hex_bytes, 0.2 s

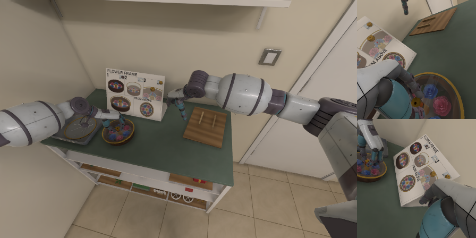R -13 543 557, 0 100 1, -65 0 76, 85, tips 21 -14 152, 22 128 153, 8 54 93. L -373 669 536, -1 100 1, -82 -1 -57, 17, tips 22 -39 153, 34 -76 154, 8 -77 154. Base. Head -9 48. Camera 733, 0 74 67, 100 0 0

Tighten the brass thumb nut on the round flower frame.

80080080080080080048F8008008008008008008008008007FB7F88098037F8B8EFCB8007F37F4800800800800800800800800800800800
